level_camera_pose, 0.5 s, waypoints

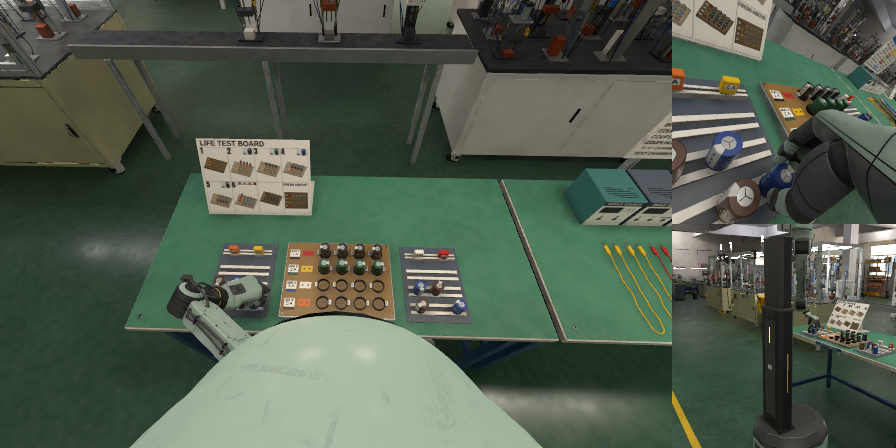R -272 922 347, 0 100 0, 81 0 59, 26, tips 20 32 148, 31 78 150, 8 78 149, -14 49 77. Base. Head 0 55. Camera 978, 0 82 57, 100 0 0
R432730337500600500581500559026t500500500i500500500m500500500r500500500 B500500500 E500500

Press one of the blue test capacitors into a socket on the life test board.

R432728337500600500581500559011t502523493i499487496m500489496r500501494
